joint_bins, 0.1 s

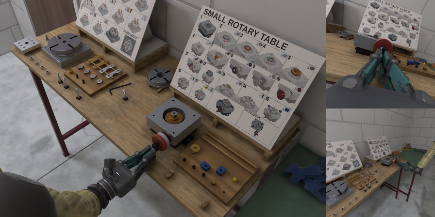R joints 151 71 -33 127 -60 74 153, 559 -566 900, 100 -7 0, -7 -100 0, 7. Torso joints 655. Base. Camera 180 -946 1650, 53 45 -71, 65 -76 0

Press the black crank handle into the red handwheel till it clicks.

128 128 127 128 128 129 128 1 128 128 128 128
